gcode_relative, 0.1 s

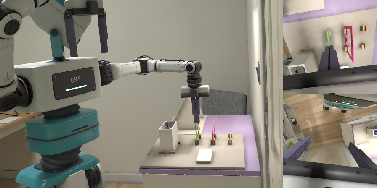R 300 -54 1348, 0 0 -100, 0 100 0, 128. L 336 553 956, 0 0 -100, 92 39 0, 2. Base. Camera 1144 -856 1396, -62 77 -18, 79 61 -9

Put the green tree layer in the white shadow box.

T2 G91 G1 X0.0 Y0.0 Z4.5 A0.0 B0.0 C0.0 S0.0
